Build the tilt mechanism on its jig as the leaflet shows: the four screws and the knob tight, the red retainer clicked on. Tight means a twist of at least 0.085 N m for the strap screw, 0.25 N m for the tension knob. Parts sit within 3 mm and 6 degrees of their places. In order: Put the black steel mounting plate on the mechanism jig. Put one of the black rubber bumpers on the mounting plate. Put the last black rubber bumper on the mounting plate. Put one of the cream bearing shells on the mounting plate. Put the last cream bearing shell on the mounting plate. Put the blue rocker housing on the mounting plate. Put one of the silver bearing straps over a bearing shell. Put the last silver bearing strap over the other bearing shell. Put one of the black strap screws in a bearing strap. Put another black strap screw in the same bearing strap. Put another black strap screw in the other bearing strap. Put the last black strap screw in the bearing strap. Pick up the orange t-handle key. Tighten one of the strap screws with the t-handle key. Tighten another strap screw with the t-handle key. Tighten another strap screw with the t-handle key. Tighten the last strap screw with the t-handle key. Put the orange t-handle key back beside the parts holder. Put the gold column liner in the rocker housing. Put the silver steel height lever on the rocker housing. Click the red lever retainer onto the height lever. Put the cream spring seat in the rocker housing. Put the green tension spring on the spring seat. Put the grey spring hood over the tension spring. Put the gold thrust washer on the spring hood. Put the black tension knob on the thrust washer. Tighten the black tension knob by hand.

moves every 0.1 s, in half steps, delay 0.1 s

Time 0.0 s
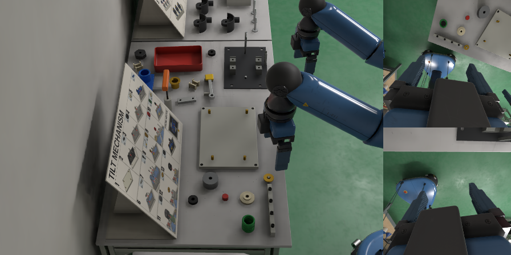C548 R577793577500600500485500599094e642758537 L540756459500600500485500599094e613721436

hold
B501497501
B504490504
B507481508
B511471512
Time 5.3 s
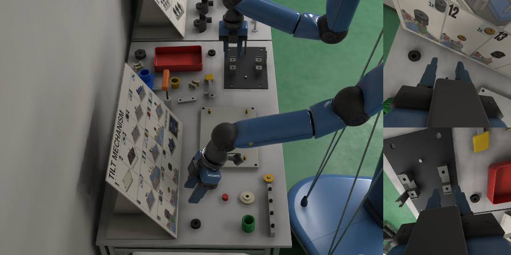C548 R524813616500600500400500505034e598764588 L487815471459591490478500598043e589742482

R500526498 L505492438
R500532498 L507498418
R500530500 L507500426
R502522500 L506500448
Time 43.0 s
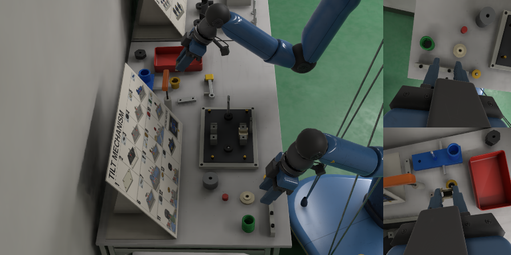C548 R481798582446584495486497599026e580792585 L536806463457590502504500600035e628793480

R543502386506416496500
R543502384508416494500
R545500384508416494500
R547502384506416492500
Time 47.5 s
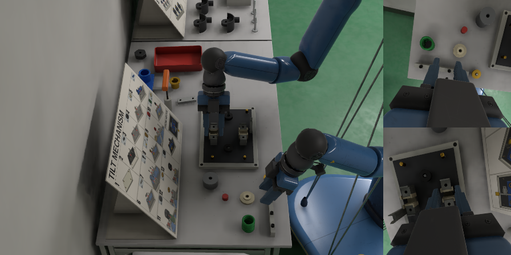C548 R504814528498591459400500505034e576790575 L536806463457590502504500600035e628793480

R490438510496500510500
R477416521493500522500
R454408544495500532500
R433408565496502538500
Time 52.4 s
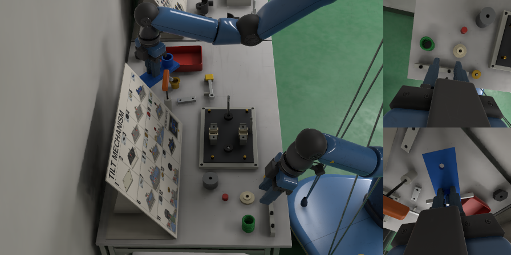C548 R458804588500600500437500577015e537764587 L536806463457590502504500600035e628793480

R514496507500528500500
R508496502500514498500
hold
hold
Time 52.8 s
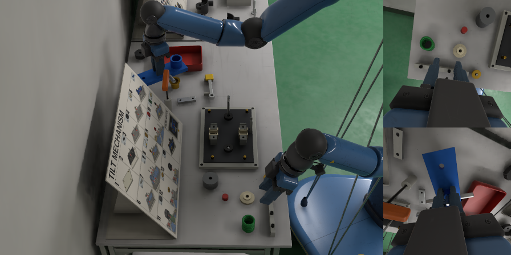C548 R461804589500600500453501588015e538765587 L536806463457590502504500600035e628793480

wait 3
R502494500
hold
R504494500
hold
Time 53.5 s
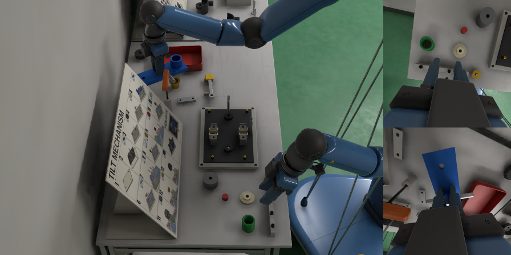C548 R461804589500600500453500588015e538765587 L536806463457590502504500600035e628793480

hold
hold
R500496500
L502500500
Re502492498 Le504490502
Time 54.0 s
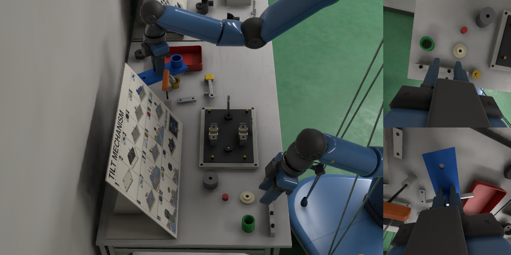C548 R461804589500600500453501588015e538765587 L536806463457590502504500600035e628793480

R502496500e504486498 Le508484502
Re506482498 Le510480502
Re506480498 Le512478503
Re506476498 Le512474504
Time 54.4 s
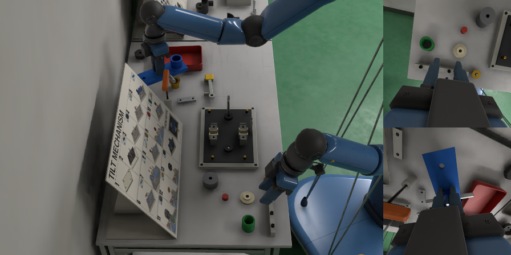C548 R461804589500600500453500588015e539763587 L536806463457590502504500600035e629791480

R502496500502500500500e506474498 Le514470505
Re506470498 Le514466505
Re506466500 L502502500e516464505
Re504464500 Le514462505
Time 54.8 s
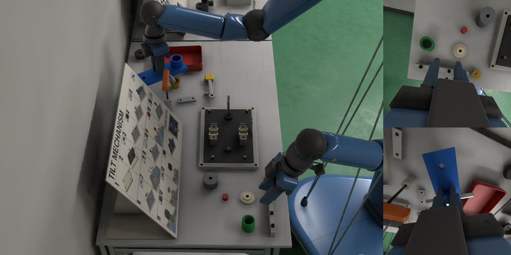C548 R461804589500600500453500588015e540757587 L536806463458591502504500600035e632784481

Re504464500 Le512462504
Re502464500 Le512462503
Re502462500 Le510462502
Re500460500 Le510462502
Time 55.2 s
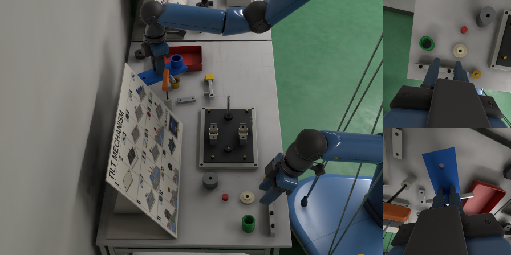C548 R461804589500600500453500588015e541749587 L536806463458591502504500600035e635776482

Re500460500 Le508462502
Re498460500 Le508462502
Re498458500 L502498500e506462502
Re496456500 Le506460502
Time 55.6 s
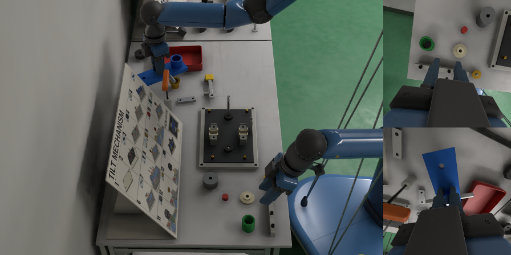C548 R461804589500600500453500588015e541738587 L536806463458591502504500600035e638765483

Re494454500 Le504460502
Re494460500 Le502466500
Re494468500 L502498498e502474500
Re496476500 Le502480500
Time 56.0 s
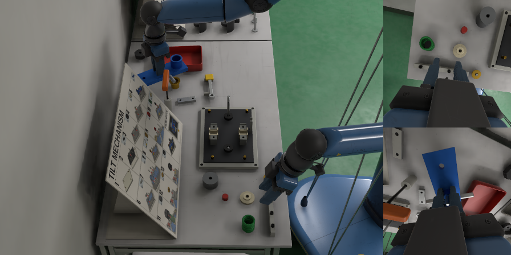C548 R461804589500600500453500588015e540729587 L536806463457590502504500600035e638758483

Re496480500 L502496500e500484500
R502492500 Le500488500
hold
R500494500
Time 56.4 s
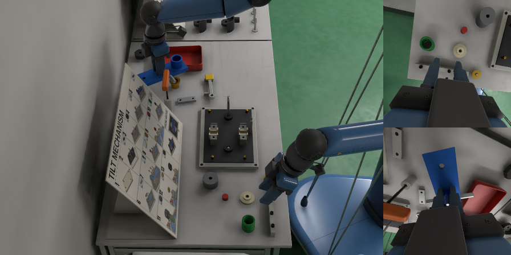C548 R461804589500600500453500588015e539726587 L536806463457590502504500600035e639755483

hold
hold
hold
R510486500500506500500
R522474501500514500500
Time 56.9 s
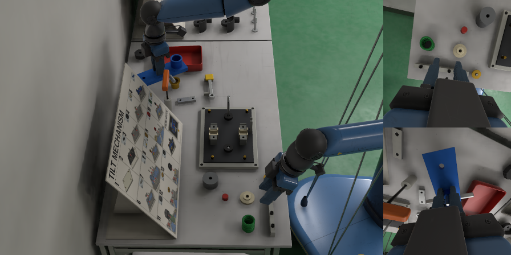C548 R461803589500600500454500589015e540727587 L536806463457590502504500600035e639755483

R540458502500524500500
R556444500500536500500
R572440495500548498500
R583444489500556498500
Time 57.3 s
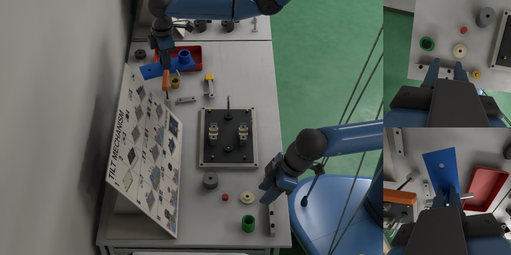C548 R469796589499600500470500596015e549736587 L536806463457590502504500600035e639755483

R585462480500560500500
R581480469500562498500
R576490457498562498500
R570494447500560500500
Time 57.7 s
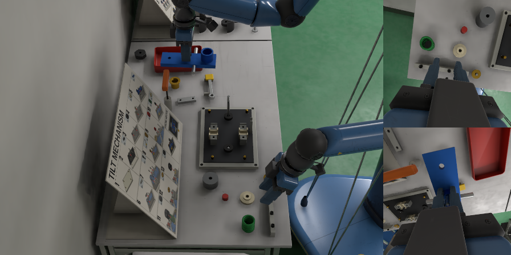C548 R489787584500600500521500598015e569747584 L536806463457590502504500600035e639755483

R565498439500560498500
R557498432498560498500
R549498426498560500500
R543498422500560500500
